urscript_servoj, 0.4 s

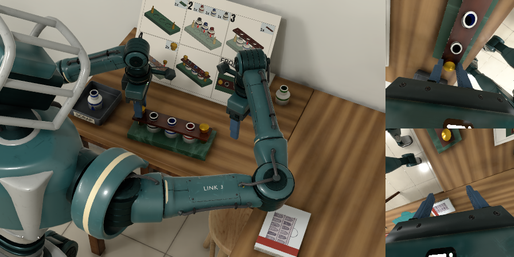R joints 81 53 -68 96 86 -105 -46, 482 -286 203, 0 0 -100, 100 -5 0, 77. L joints 57 10 -56 87 53 -111 -10, 471 27 87, 0 0 -100, -94 -35 0, 32. Torso joints 363. Base. Camera -505 -719 1412, 56 33 -76, 53 -85 2
servoj([1.4144, 0.9179, -1.1868, 1.6708, 1.4991, -1.8341, -0.7998]) # right
rq_move(77) # right
servoj([0.9936, 0.1670, -0.9813, 1.5119, 0.9244, -1.9397, -0.1722]) # left
rq_move(181) # left
set_torso([0.363])
set_base([0.000, 0.000, 0.0000])

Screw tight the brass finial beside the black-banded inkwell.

servoj([1.4145, 0.9187, -1.1865, 1.6724, 1.4994, -1.8343, -0.7989]) # right
servoj([0.9920, 0.1690, -0.9814, 1.5178, 0.9238, -1.9408, -0.1690]) # left
rq_move(214) # left
